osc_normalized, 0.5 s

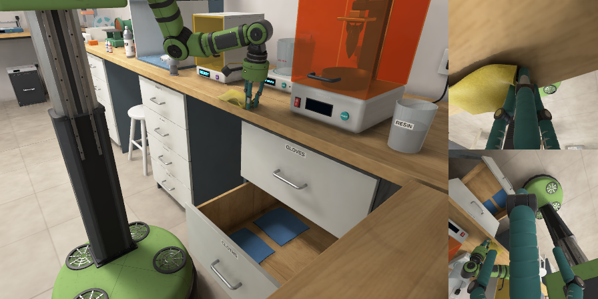R 410 50 1272, 0 0 -100, 0 -100 0, 102. L 216 471 875, -14 0 -99, 99 -3 -14, 23. Camera 900 -177 1196, -70 54 -47, 62 78 -1

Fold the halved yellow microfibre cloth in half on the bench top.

[0.000, 0.000, 0.000, 0.000, 0.000, 0.000, -1.00, -0.006, -0.005, -0.004, 0.012, 0.010, 0.001, 0.90]
